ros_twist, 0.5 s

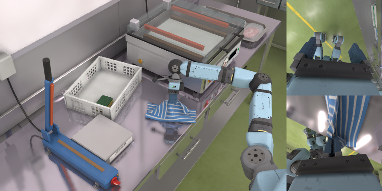R 273 -771 955, 10 36 -93, -27 -89 -37, 3. L 575 -14 1031, 0 0 -100, 0 -100 0, 94. Camera 609 420 2071, -11 -74 -66, -99 15 1

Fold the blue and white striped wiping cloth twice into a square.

right_twist: {linear: {x: 0.014, y: 0.060, z: 0.029}, angular: {x: -0.08, y: 0.02, z: 0.00}}
right_gripper: {position: 0.002}
left_twist: {linear: {x: 0.000, y: 0.000, z: 0.000}, angular: {x: 0.00, y: 0.00, z: 0.00}}
left_gripper: {position: 0.094}
